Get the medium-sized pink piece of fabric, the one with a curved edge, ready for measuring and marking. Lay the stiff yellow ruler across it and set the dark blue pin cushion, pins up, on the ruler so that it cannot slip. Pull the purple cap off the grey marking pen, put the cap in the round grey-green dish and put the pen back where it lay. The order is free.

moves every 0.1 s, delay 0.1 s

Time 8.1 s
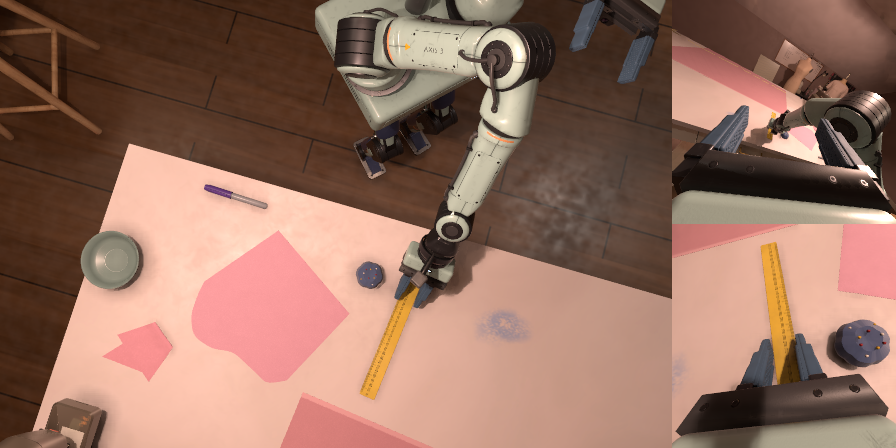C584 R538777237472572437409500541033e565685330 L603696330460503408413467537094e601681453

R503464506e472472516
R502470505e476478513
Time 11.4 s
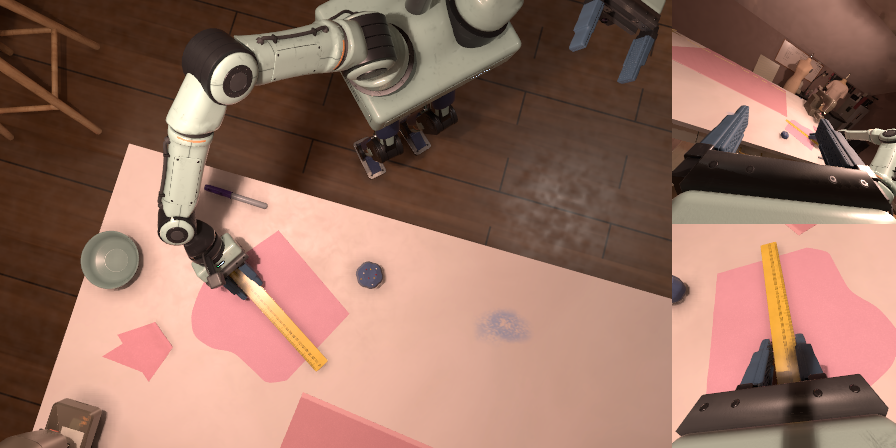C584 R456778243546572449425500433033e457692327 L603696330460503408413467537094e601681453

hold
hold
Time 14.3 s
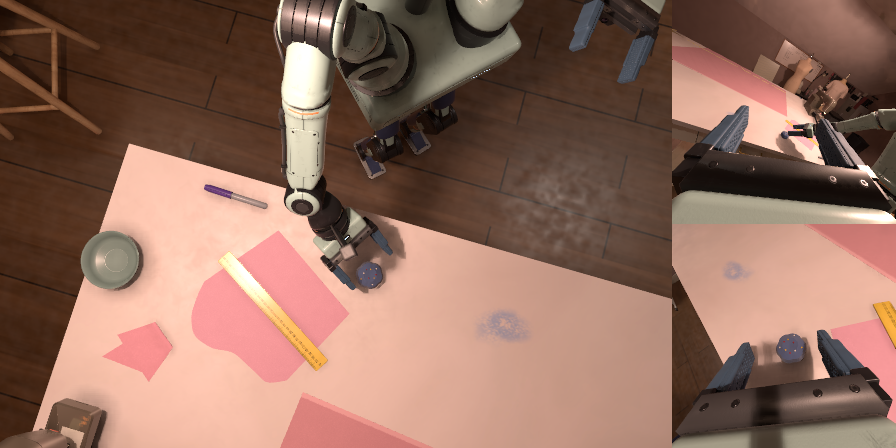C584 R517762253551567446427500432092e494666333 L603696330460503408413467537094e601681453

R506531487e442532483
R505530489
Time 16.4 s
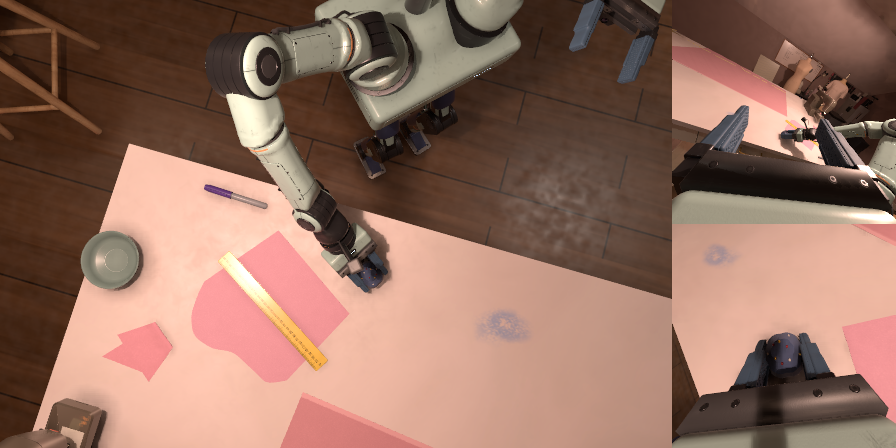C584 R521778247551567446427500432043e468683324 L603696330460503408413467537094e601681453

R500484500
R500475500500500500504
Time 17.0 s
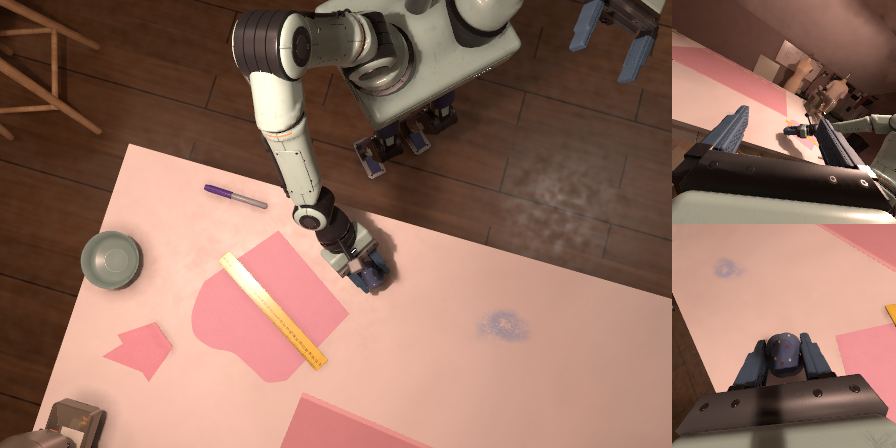C584 R521768247551567446427500432045e479674328 L603696330460503408413467537094e601681453

R500492500
hold
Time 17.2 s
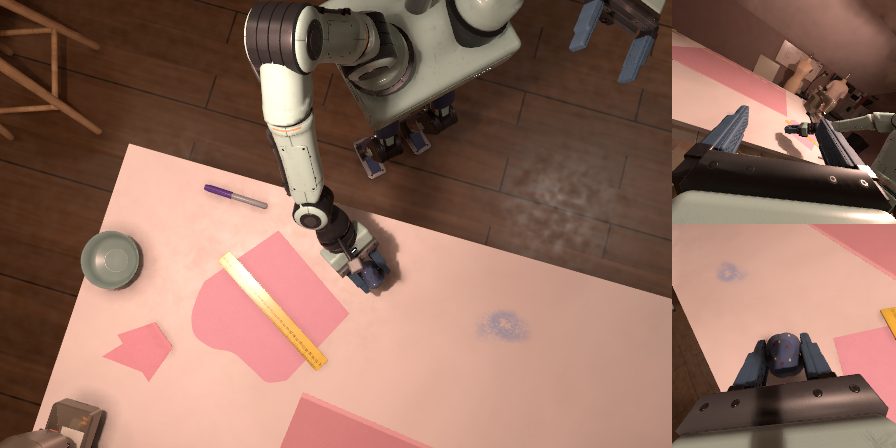C584 R521766247551567446427500432045e483671329 L603696330460503408413467537094e601681453

hold
hold
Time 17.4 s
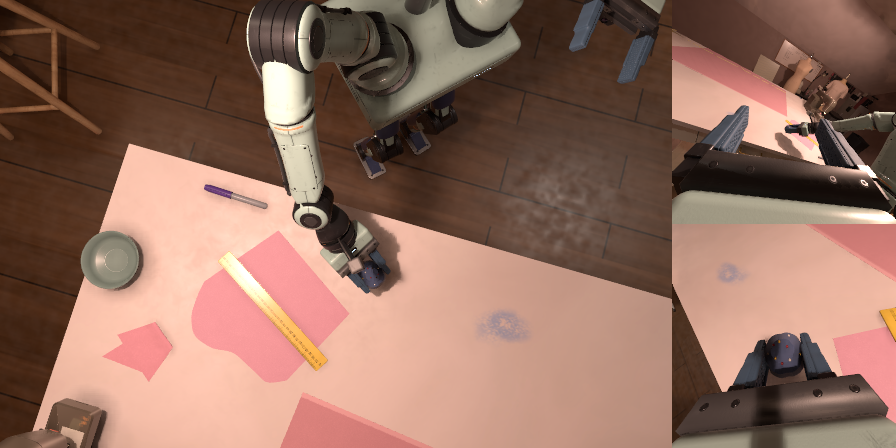C584 R521765247551567446427500432045e484671330 L603696330460503408413467537094e601681453

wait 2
R490500497
R478500493
R461499488
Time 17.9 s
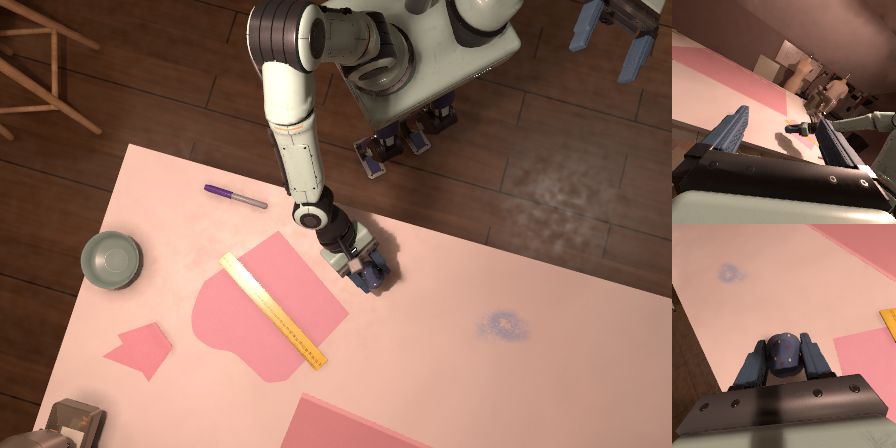C584 R520765247551567446427500432045e484671330 L603696330460503408413467537094e601681453

R448499484
R439499481
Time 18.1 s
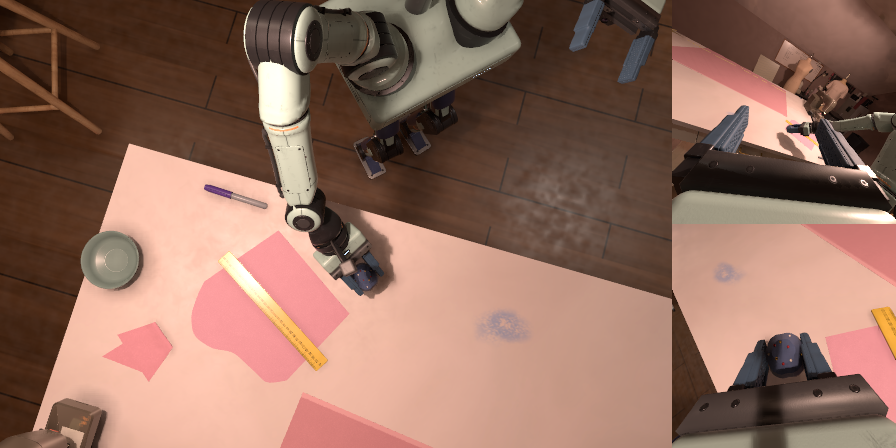C584 R516765246551567446427500432045e482672329 L603696330460503408413467537094e601681453

R434499479e470519495
R432500479
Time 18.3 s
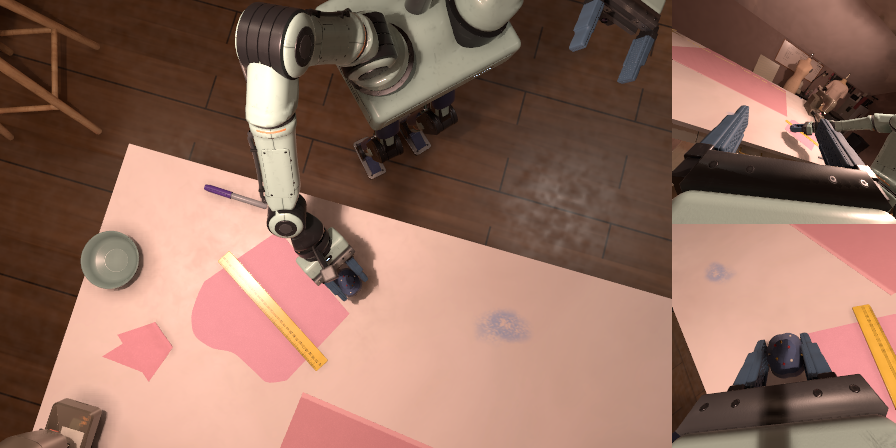C584 R507765243551567446427500432045e479673329 L603696330460503408413467537094e601681453

R431500479
R430500479
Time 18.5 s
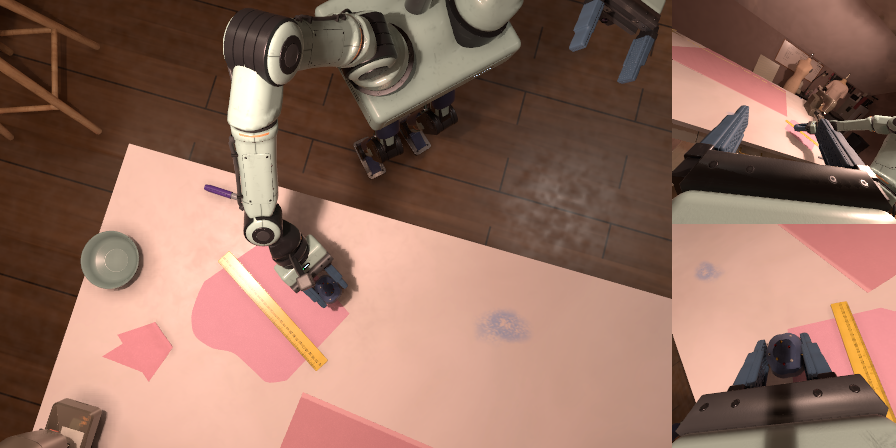C584 R497764239551567446427500432045e474677328 L603696330460503408413467537094e601681453

R432502479
R440512481
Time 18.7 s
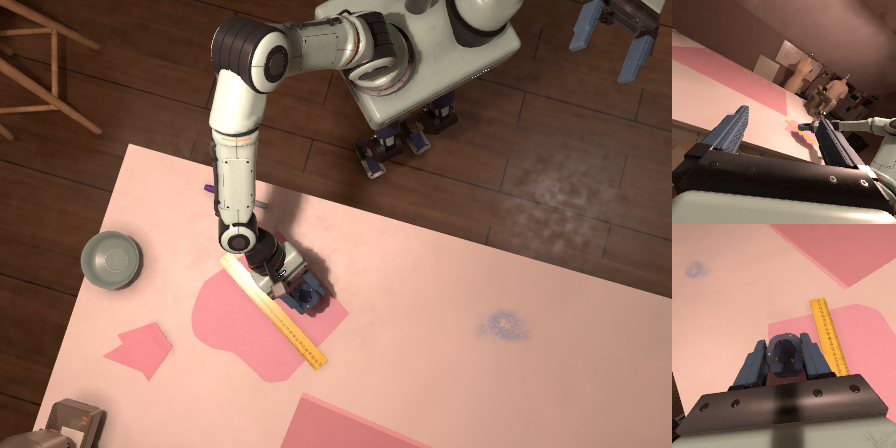C584 R486764236551567446427500432045e470680326 L603696330460503408413467537094e601681453

R451523485
R469530490
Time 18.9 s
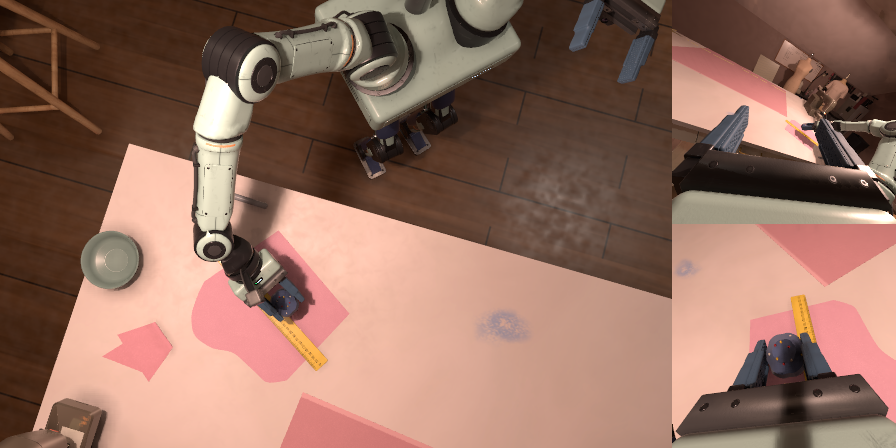C584 R476765233551567446427500432045e465685324 L603696330460503408413467537094e601681453

R484530495
R494525498
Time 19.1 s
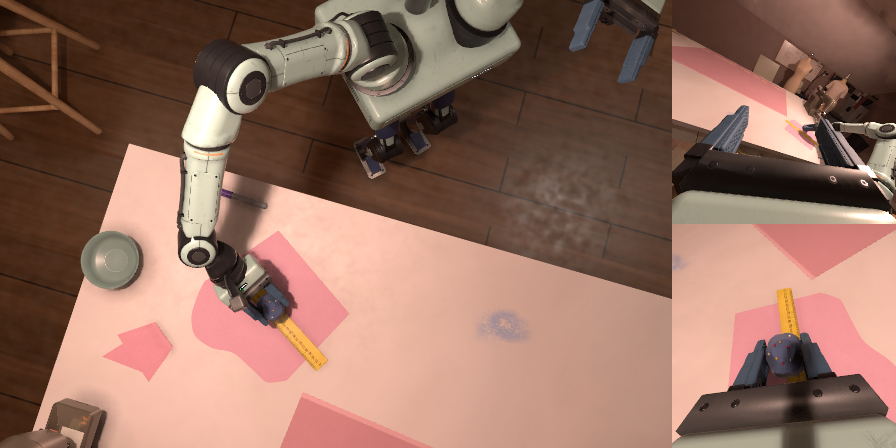C584 R469769231551567446427501432045e461690322 L603696330460503408413467537094e601681453

R499518499
R500511500
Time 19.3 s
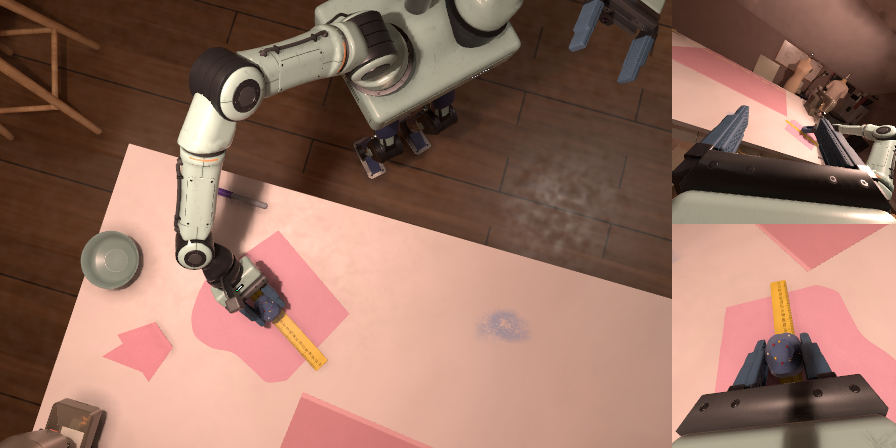C584 R468774230551567446427501432045e459693321 L603696330460503408413467537094e601681453

R500506500500501500532
R500502500
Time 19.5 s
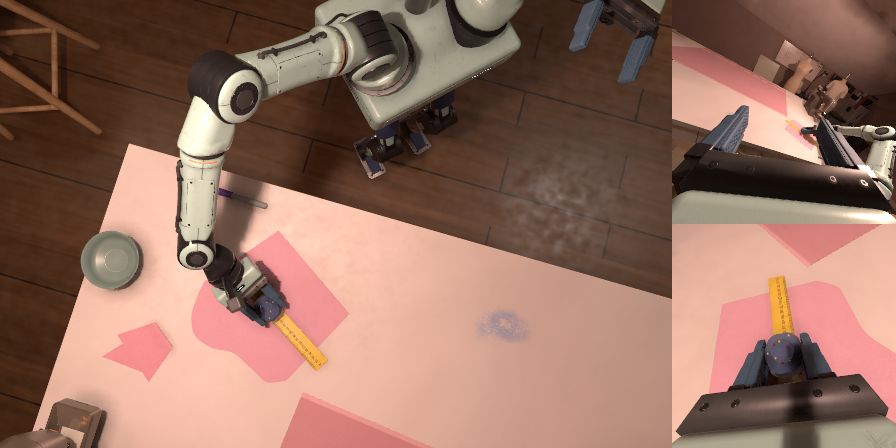C584 R468776230551567446427500432045e458695321 L603696330460503408413467537094e601681453

hold
hold
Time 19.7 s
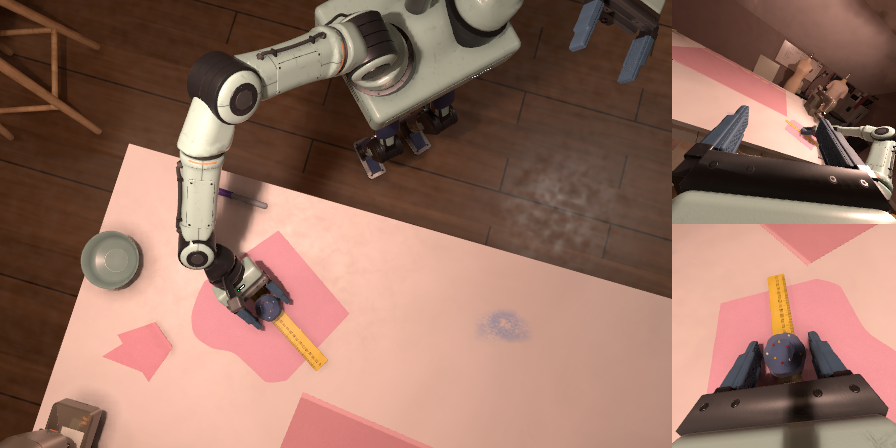C584 R468777230551567446427500432077e458695321 L603696330460503408413467537094e601681453

hold
hold
R497490504 L497505489500503498500
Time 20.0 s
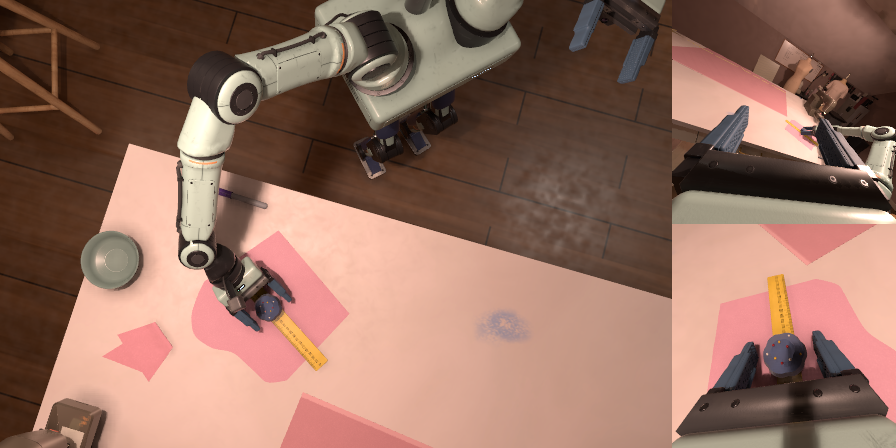C584 R468777230550567446426500432077e458695321 L603696330460503408413467537094e601681453

R493478508e504487511 L493510478500507496500
R487462514500502499500 L488518462500511494500
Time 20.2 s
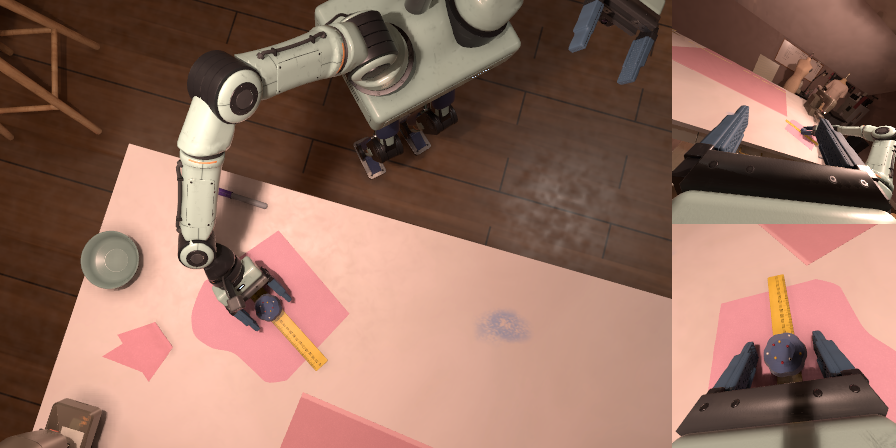C584 R467776231550567446426500432077e458695321 L603697329459504409413468538094e601680453

R483453519500504498500 L484524451500515493500
R481456522501509494500 L477529444499518491500
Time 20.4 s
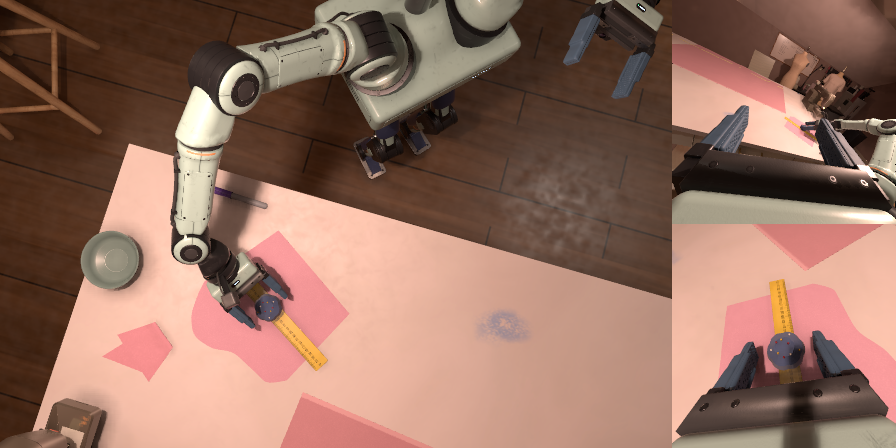C584 R465770233550567445426501433077e459692323 L601699324454505411415470543094e607677447

R481466522501514490500 L469532443499519490500
R483478521502518487500 L461534446499520489500
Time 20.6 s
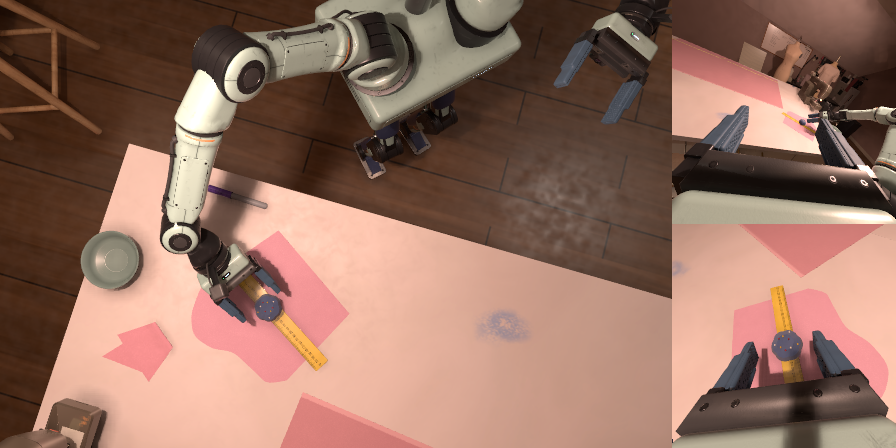C584 R462762236549566443423503436077e462687326 L598704315445507416418474551094e613671435

R484487519502520486500 L453535451499521489500
R485491519502521486500 L447535457499521489500
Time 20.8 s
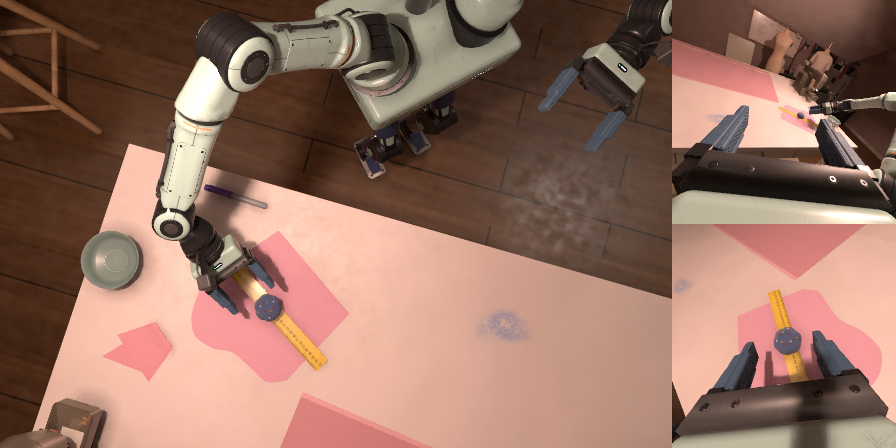C584 R460759240548563439417509445077e464683330 L592709306437511423423479560094e618667420

R485492518501521487500 L442535463500521490500
R484493518501521487500e516485506 L438534469500521490500
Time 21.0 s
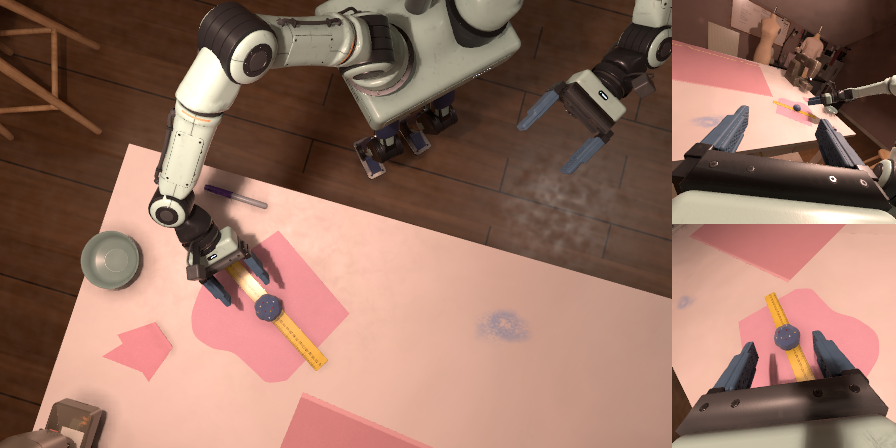C584 R457758242545560434412516454077e465681332 L584714299430514430429484569094e619665406

R484493518501521486500e517486503 L436533474500521490500
R484493518502521486500e518487501 L434532478499520490500
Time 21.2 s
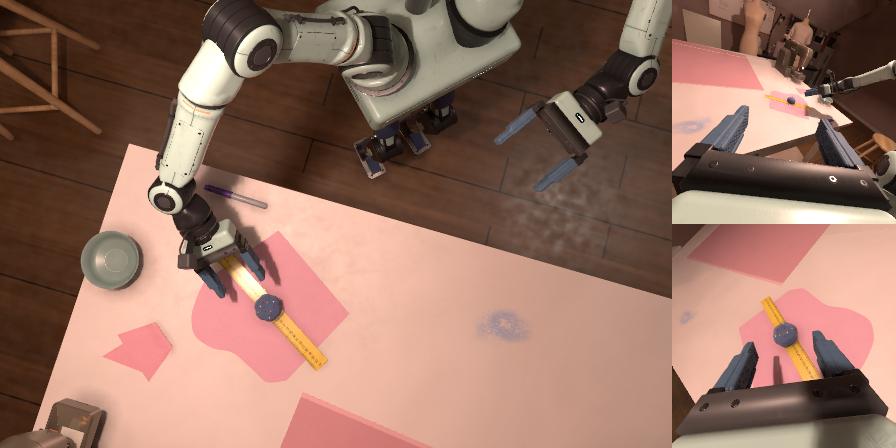C584 R455757245542558430409522465077e467679333 L574720294423518439437487576094e619665394

R485493518502521486500e517488502 L432531481499519490500
R484494519502521487500e516489503 L431531485499519490500
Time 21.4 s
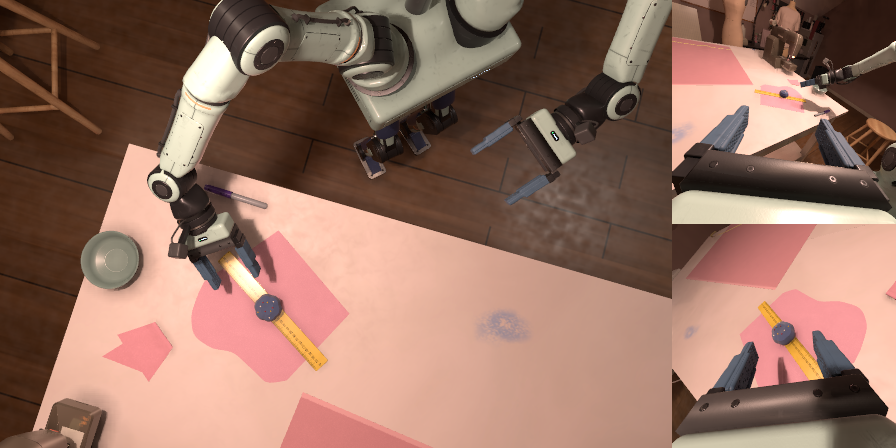C584 R452756248538555426408530475077e470677333 L564725291418522448445491583094e617666383

R484494520501521486500e515490503 L430530488499519490460
R483495519501521486500 L429529491500518491460
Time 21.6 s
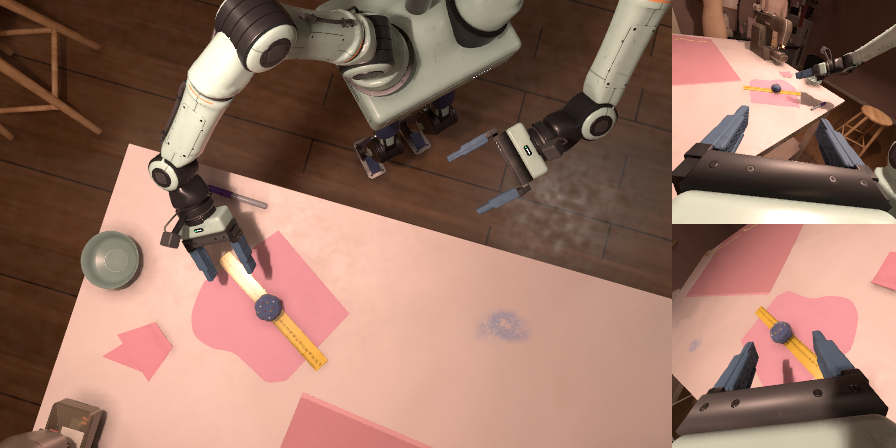C584 R450754251533554422408536486077e473675334 L553729288414527456453494588094e614667375

R484496519501521486500 L429529493500518491460
R484496519502521486500 L429528495500517491500
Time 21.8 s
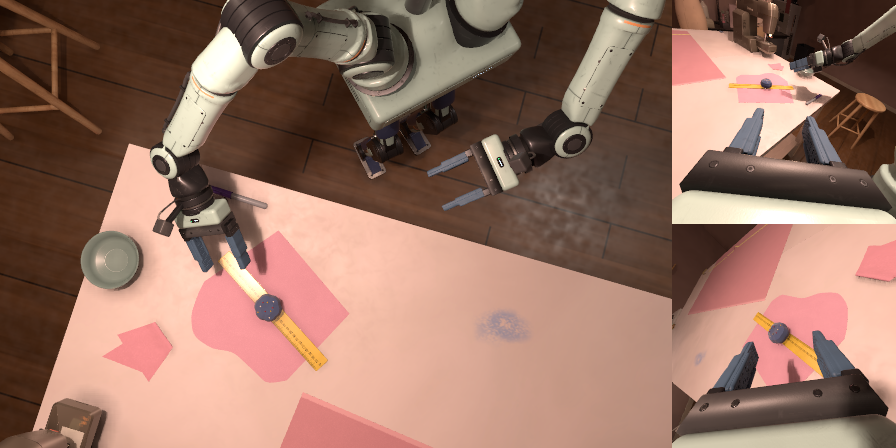C584 R447754254528552419410544497077e475673334 L542734287412531465462496592054e610670367

R484496520502521487500 L429528497499517491500
R484496520502521487500 L429527498499516491500
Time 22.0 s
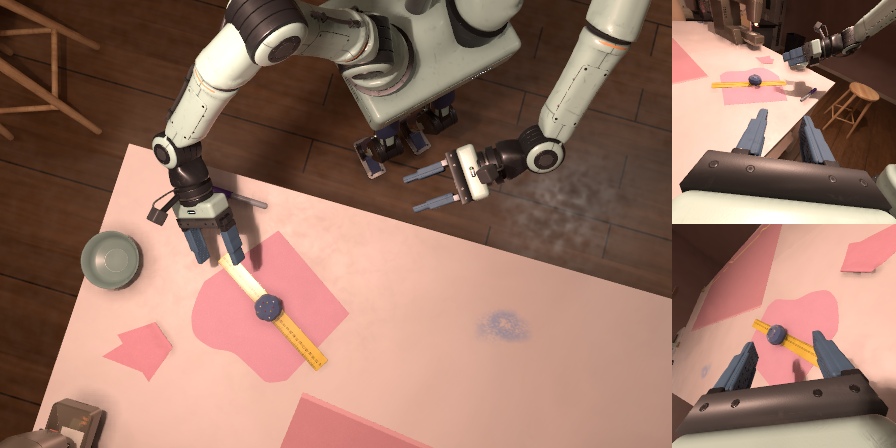C584 R445753257522551417414550507077e477672335 L531739286410536474471498596045e605672360

R484496520502521487463 L428526499499516492500e452520467
R483497520502521486500 L428526500500516492500
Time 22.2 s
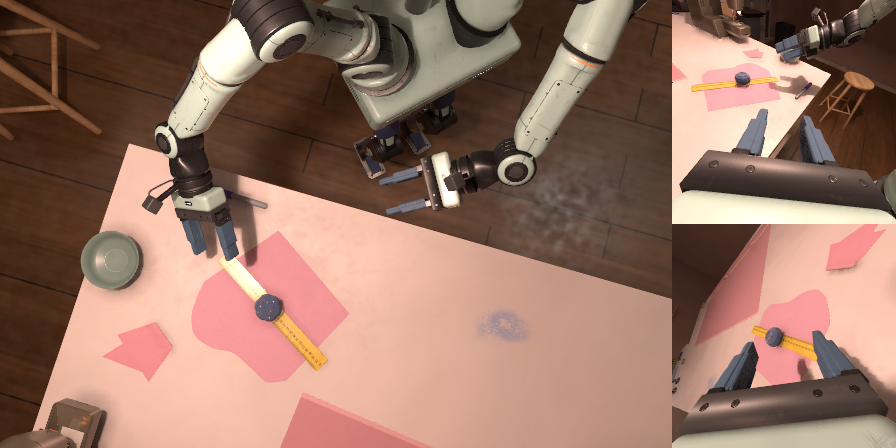C584 R442752260516550415419556517077e479671336 L520743285410540482480500598045e599675354

R483497520502521486500 L428526502500516492500
R483498520501521486500 L429526503500516492500
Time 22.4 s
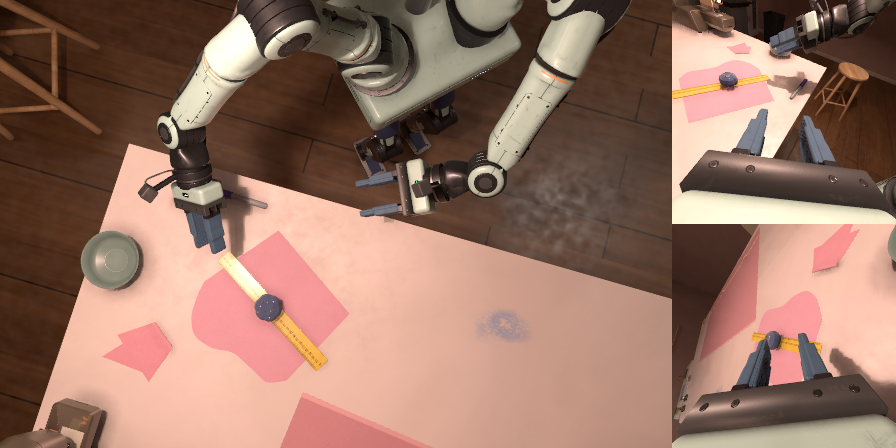C584 R440752263510550414426561527040e481670336 L509747285411543490489500599045e591678348

R484498520501521487500 L429525504499516492500
R484498521502521487500 L429524504499515492500
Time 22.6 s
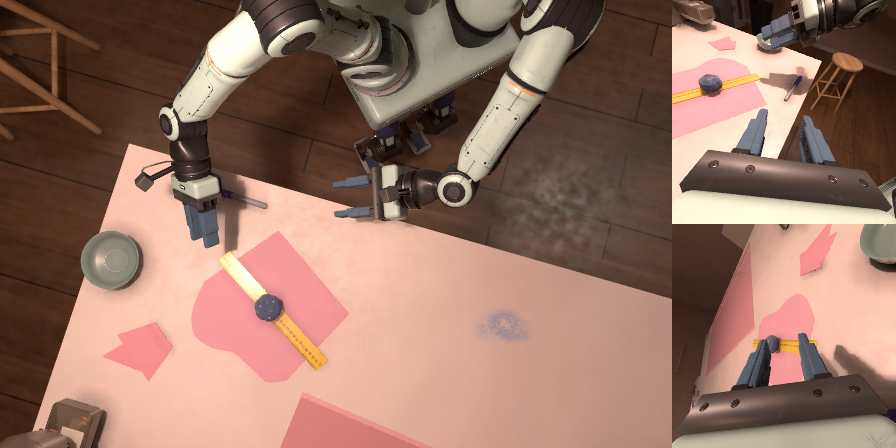C584 R437751266504550414434566535040e483669336 L498751286412547497497501600045e582682344

R484498521502521487500 L429524505499515492500
R483498521502521486500 L432524505499514492500
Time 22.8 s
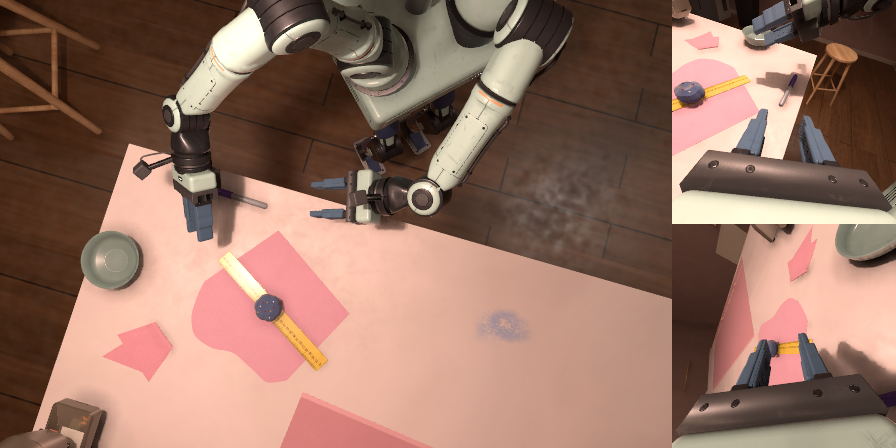C584 R435751269498551414443570543040e485668337 L487754286414551505506501600045e574688341

R484499521502521486500 L437522504499514493500
R484499520501520487500 L448518503500511494500
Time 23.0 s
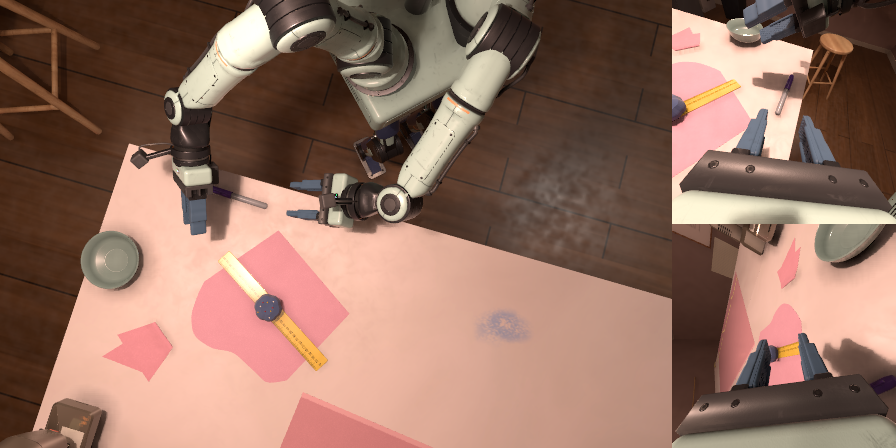C584 R432751273492552415454574550040e487667337 L476758287417555511514501599045e564694339

R486500519501519488500 L460514502500509496500
R488500516501516490500e507497505 L476508502
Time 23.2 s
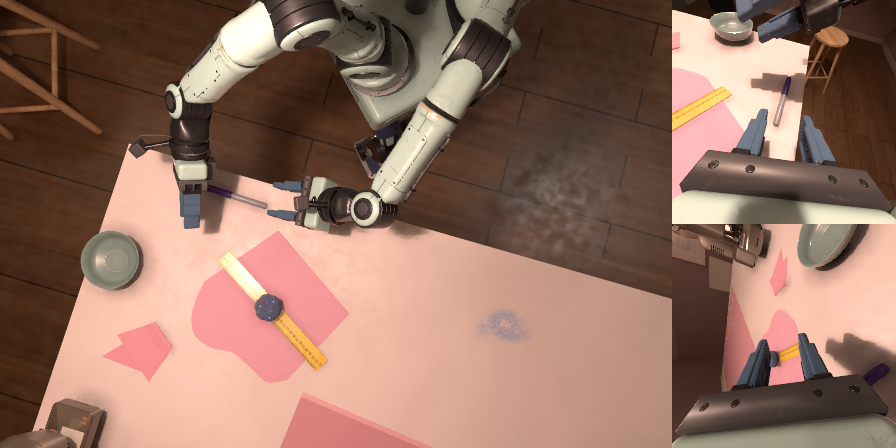C584 R430751276487554417465576555040e489666337 L468761287420558517521500598045e556702337

R491500512501512492500e505497505 L488504501
R495499507501507495500
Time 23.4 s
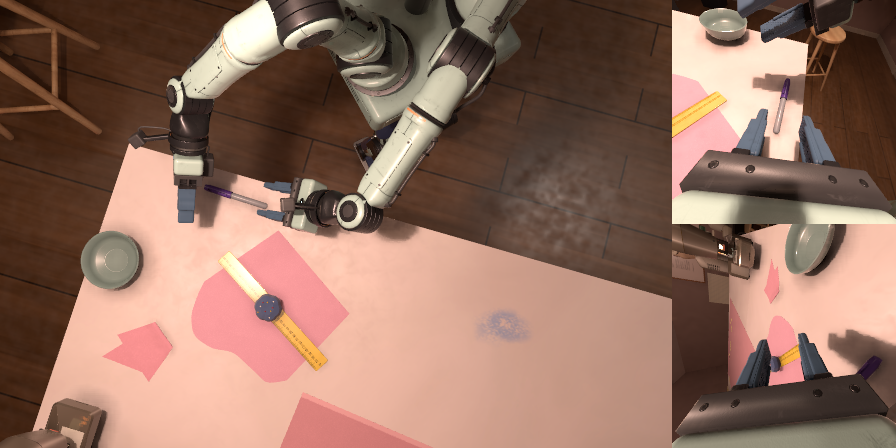C584 R428751278482555418475578558040e490666337 L464763288421559519524500597045e552708336

hold
hold
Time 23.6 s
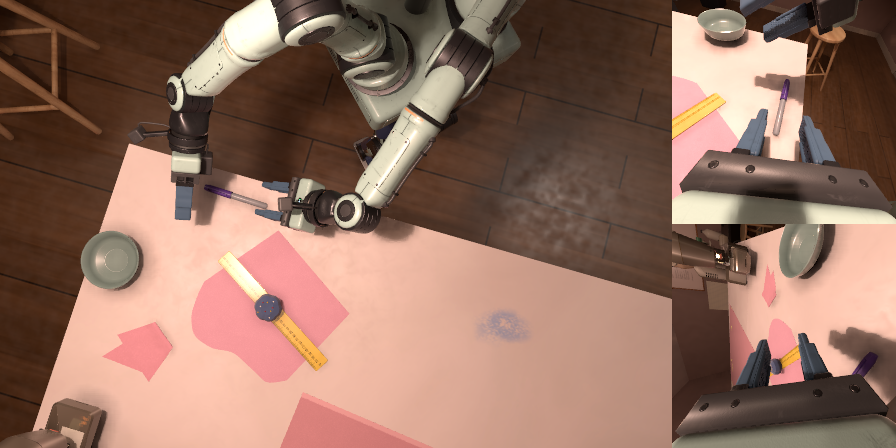C584 R427751280481556419479578559040e490666338 L464763288421559519524500597045e551709336

hold
hold
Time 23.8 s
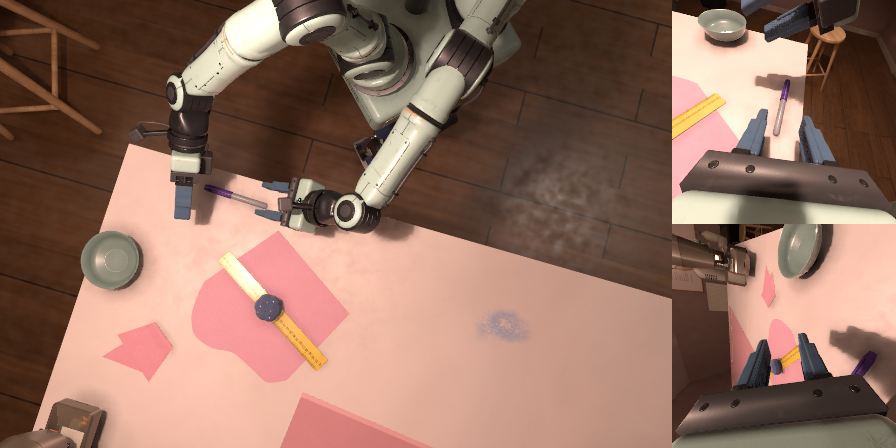C584 R427751280480556420480578559040e491665339 L464763288421559519524500597045e551709336

hold
L495508500
L489516501
L483525501
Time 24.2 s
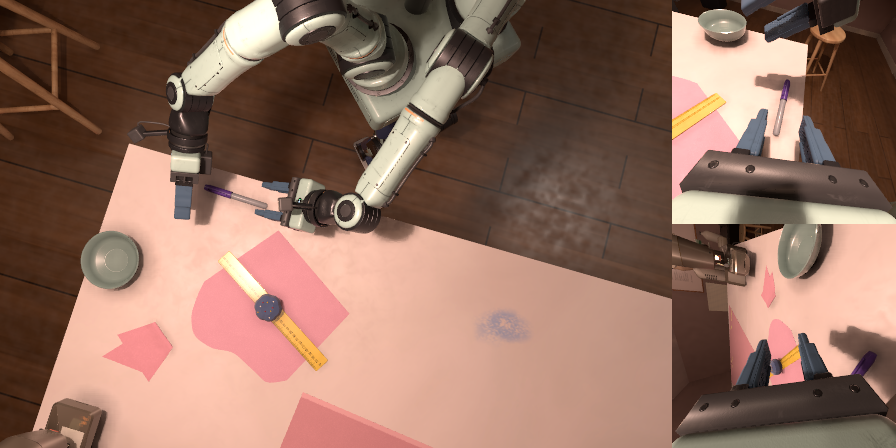C584 R427751280480556420480578559040e491665339 L463763288421559519524500597045e551709336

L481529501500499500500
L483528501
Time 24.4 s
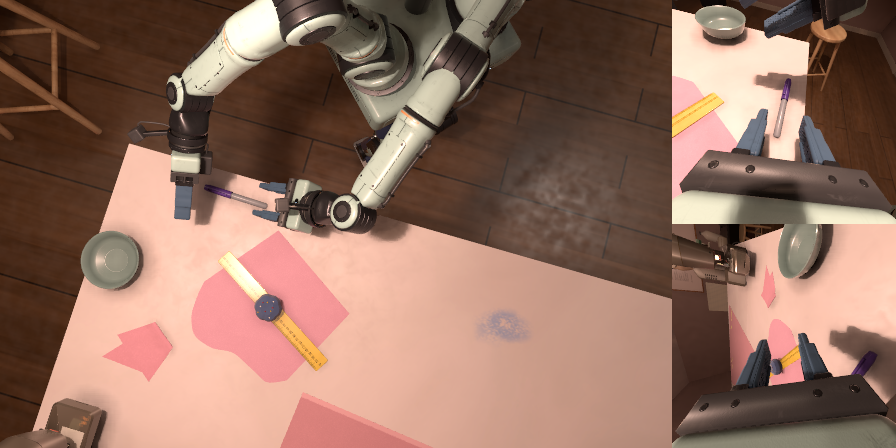C584 R427751280480556420480578559040e491665339 L461766288421559519524500597045e549713336

L487525501
L491521501
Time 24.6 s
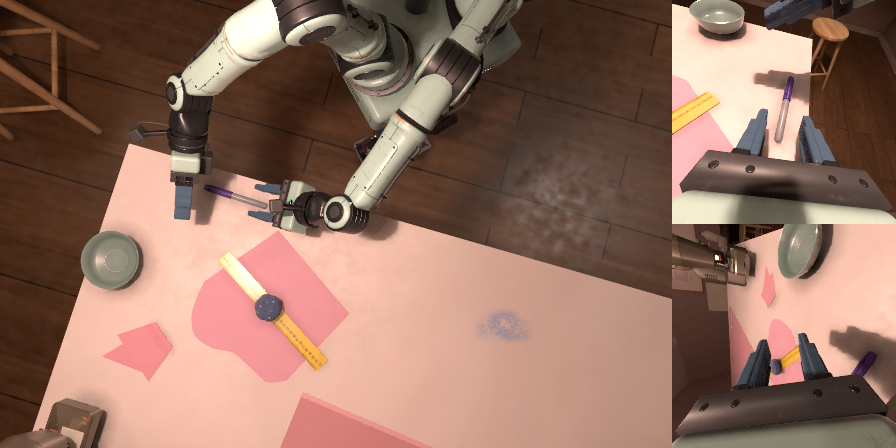C584 R427751280480556420480578559040e491665339 L458771288421559519523500597045e547717335

L494519501
L496514501
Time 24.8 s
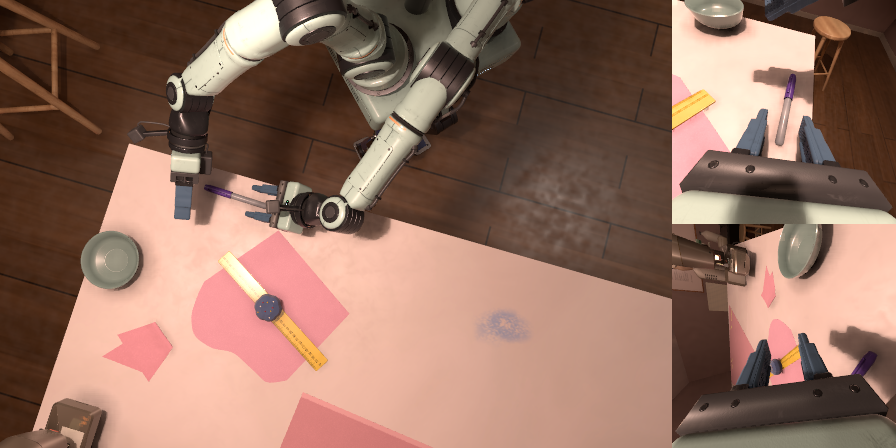C584 R427751280480556420480578559040e491665339 L456774288421559519523500597045e546720335

hold
hold
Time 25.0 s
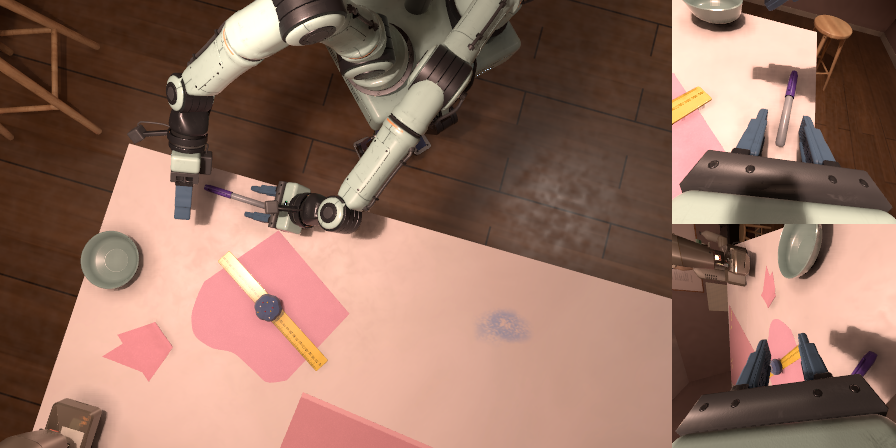C584 R427751280480556420480578559040e491665339 L456777288421559519523500597045e545722335

hold
hold
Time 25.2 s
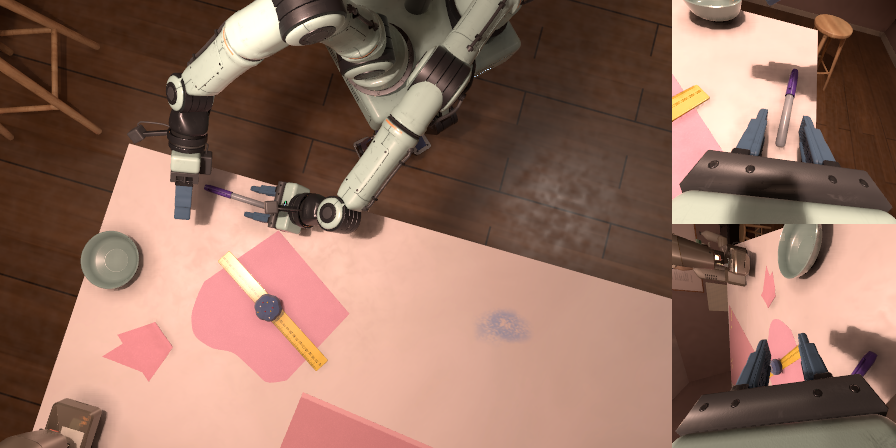C584 R427751280480556420480578559040e491665339 L455778288421559518523500597045e545722335

L500500500500500500461
hold
hold
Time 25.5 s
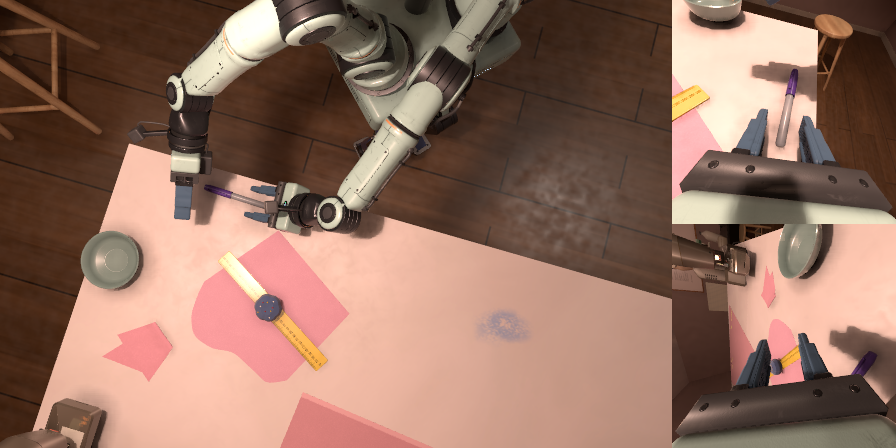C584 R427751280480556420480578559040e491665339 L455778288421559518523500597043e545722335

hold
hold
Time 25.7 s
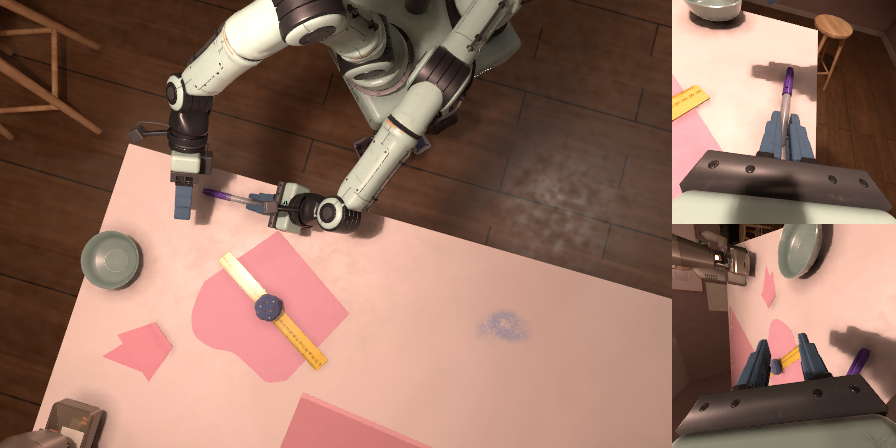C584 R427751280480556420480578559040e491665339 L455778288421559518523500597012e545722335

hold
L500494500
L500483499500499500500
L499472496500495500500
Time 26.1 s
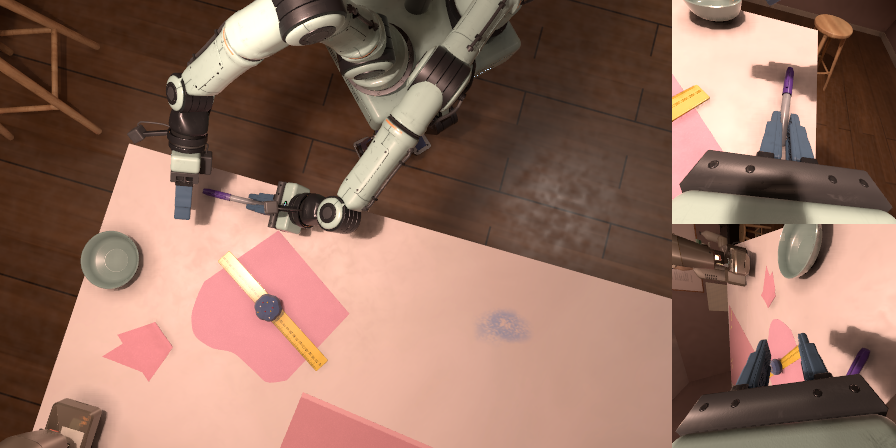C584 R427751280480556420480578559040e491665339 L455778288421559518523500597012e545722335

L497465490500489499500
L495467485500483499500
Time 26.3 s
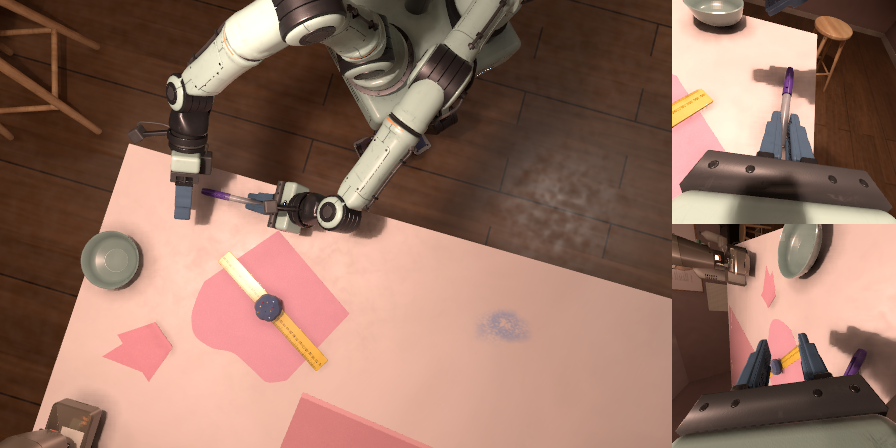C584 R427751280480556420480578559040e491665339 L455774288421559517522500598012e546720335

L494474481500479500500e497470515
L494482478500477500500
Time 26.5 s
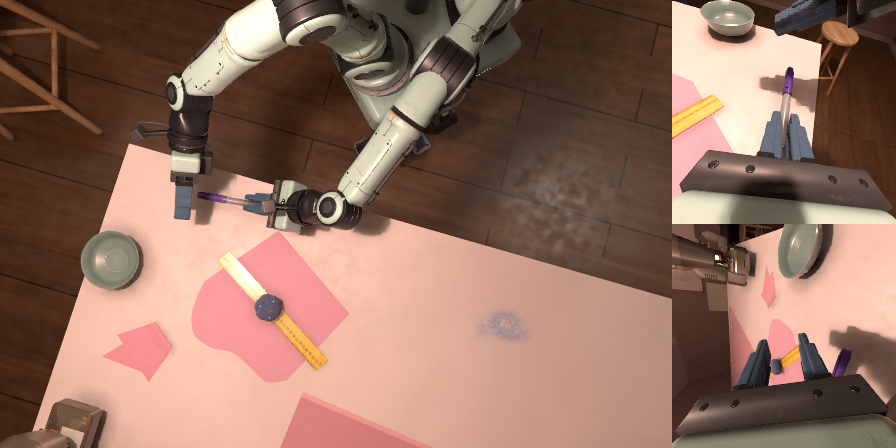C584 R427751280480556420480578559040e491665339 L455769286420559512514500599012e546715337

L494486478500476500500
R504503498 L495488477499475500500
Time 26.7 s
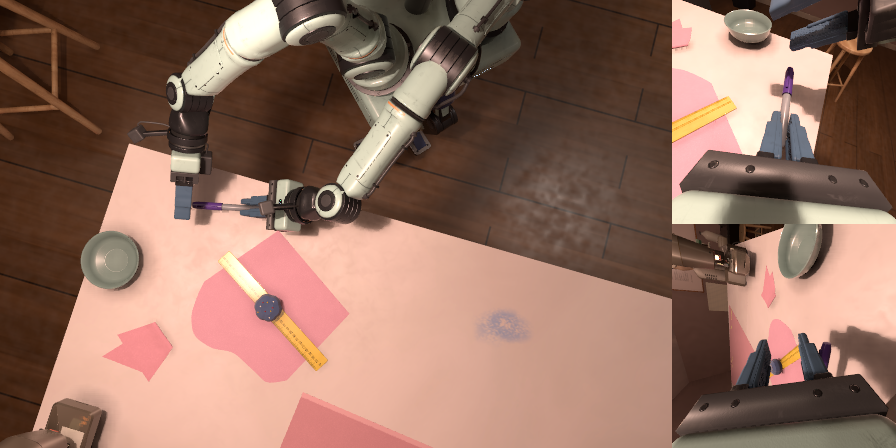C584 R427751280480556420480578559040e491665339 L454765283419559502503500600012e545711339

R511508494 L495489479499476500500
R517512490 L496491482499479500500
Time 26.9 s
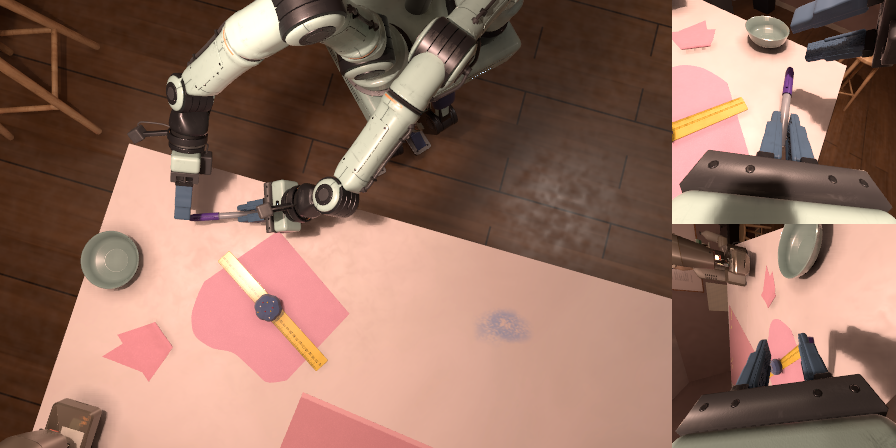C584 R427751280480556420480578559040e491665339 L453763279420559492489500599012e544708341

R520514488 L497493485500484500500
R517512490 L498495490500489500500
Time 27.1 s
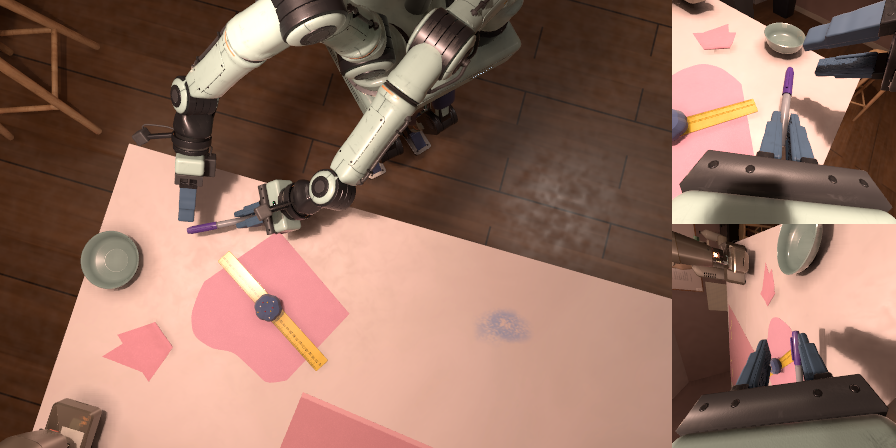C584 R429752278480556420480578559040e491665338 L452762276421559481477500597012e543706344

R512508494
L499498497
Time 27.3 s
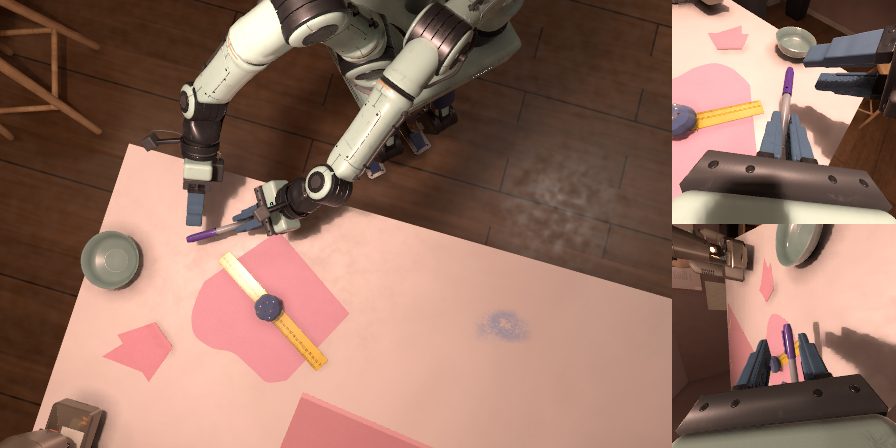C584 R432754276480556420480578559040e491665338 L452761274423559476470500595012e542705345

hold
hold
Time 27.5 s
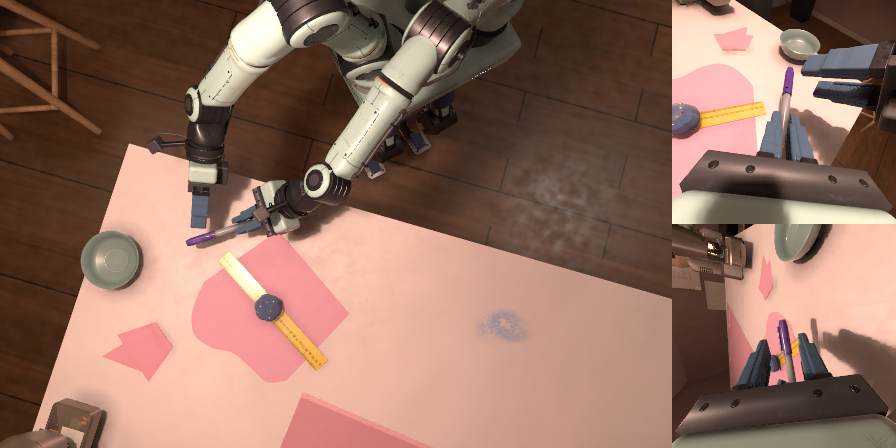C584 R433755276480556420480578559040e491665338 L452761274424559474468500595012e541705346

hold
R498504493
